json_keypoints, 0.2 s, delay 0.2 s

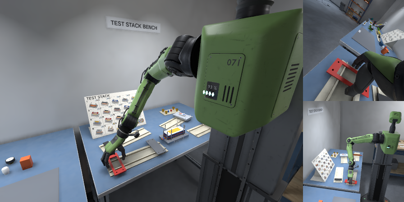R 248 -419 29, -4 0 -100, 100 -4 -4, 69, tips 15 5 124, 24 89 126, 7 88 125, -10 41 66. Base. Camera 421 160 559, -53 -78 -32, -83 56 1
{"arm": {"points": [253.1, -419.4, 149.1, 203.5, -417.4, 31.1, 292.4, -420.7, 27.3], "thumb": [14.6, 4.5, 124.2], "index": [23.7, 88.7, 125.8], "middle": [6.6, 88.4, 125.4], "ring": [-9.9, 40.6, 65.7]}, "base": [0.0, 0.0, 0.000]}

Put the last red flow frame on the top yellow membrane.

{"arm": {"points": [249.8, -418.8, 144.0, 203.1, -416.9, 24.8, 292.3, -420.3, 23.2], "index": [23.7, 88.9, 125.8], "middle": [6.6, 88.6, 125.4], "ring": [-9.8, 40.6, 65.4]}}
